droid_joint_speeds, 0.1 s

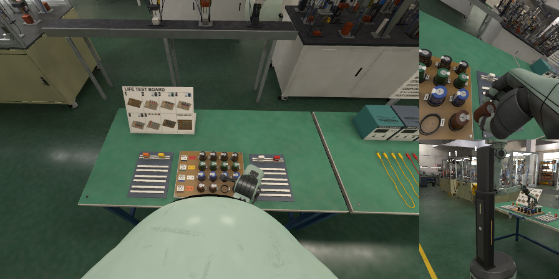R joints 27 -14 118 -5 -68 7, 441 -176 137, -1 0 -100, 83 -55 -1, 26, tips 20 34 148, 31 78 150, 8 78 149, -14 52 68. Torso joints 809. Base. Head 0 55. Camera 102 0 978, 57 0 -82, 0 -100 0

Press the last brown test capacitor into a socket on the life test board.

[0.16, 0.01, -0.01, 0.51, 0.00, -0.88, 0.91, 0.000, 0.000, 0.000, 0.000, 0.000, 0.000, 0.000, 0.000, 0.000, 0.000, 0.000, 0.000, 0.000, 0.000, 0.000, 0.00, 0.00, 0.00]
